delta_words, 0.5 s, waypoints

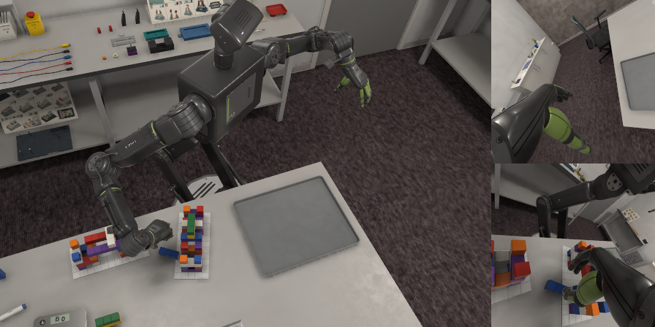R -229 1343 636, 6 100 2, 40 -4 92, 37, tips 15 21 124, 24 72 125, 6 73 126, -10 41 66, -21 39 60. L 464 1102 1137, 0 100 0, -79 0 61, 96, tips 15 12 123, 21 -106 124, 4 -106 125, -13 -107 122, -28 -104 102. Base. Camera 1469, 5 81 59, 100 -6 0

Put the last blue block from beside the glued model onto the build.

R right 11 down 103 away 3 tipnear 1 ccw 8 tipleft 2t500499500i500500500m500500500r500500500l500500500 L right 0 B500500500
